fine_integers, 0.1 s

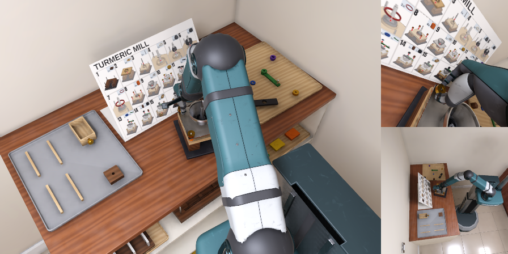R -96 -605 103, -1 0 -100, -26 -96 0, 9, tips 15 29 124, 15 63 125, 7 44 64. Base. Camera 261 133 1029, -29 -55 -78, -88 48 -1
-9561,-60517,10290,31129,-4180,-97,937,1483,2891,12396,1517,6296,12539,685,4359,6358,0,0,0

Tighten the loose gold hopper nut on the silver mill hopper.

-9522,-60518,10314,31132,-4161,-76,0,1533,3091,12296,1567,6146,12439,686,4342,6547,16,0,6
